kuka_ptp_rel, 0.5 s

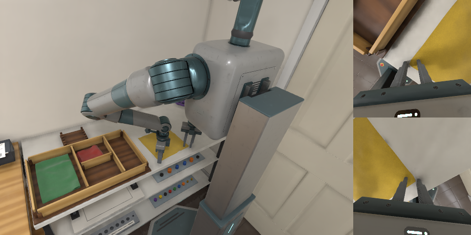R joints 47 39 -107 118 35 -71 -44, 331 -168 3, 2 3 -100, -68 -74 -4, 31. L joints 57 19 -121 114 40 -70 -20, 322 55 3, 2 -2 -100, 74 -68 3, 32. Torso joints 929. Base. Camera -319 550 855, 62 -56 -56, -60 -79 12

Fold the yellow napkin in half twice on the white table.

R: PTP_REL {A1 -0.03, A2 -0.12, A3 0.27, A4 -0.34, A5 -0.67, A6 0.74, A7 -0.12}
R: GRIP(19.3)
L: PTP_REL {A1 -0.05, A2 -0.21, A3 0.17, A4 -0.48, A5 -0.70, A6 0.24, A7 -0.04}
L: GRIP(19.6)
